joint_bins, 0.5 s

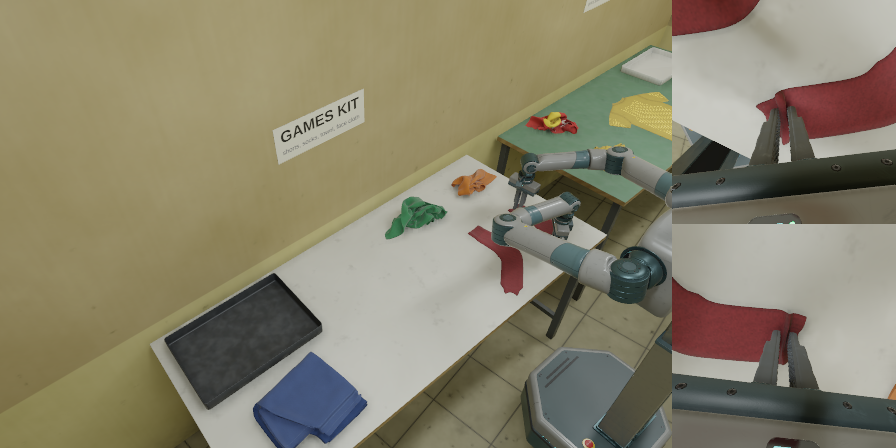R joints 76 27 -87 74 79 -83 -49, 713 -186 15, 1 0 -100, 100 10 1, 12. L joints 78 5 -98 105 75 -84 143, 458 -90 14, 0 0 -100, 67 -75 0, 13. Torso joints 698. Base. Camera -200 1450 1625, 60 -40 -70, -60 -80 -6

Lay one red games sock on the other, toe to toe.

128 127 128 126 129 127 127 13 128 128 128 128 127 128 128 3 128 128 128 128
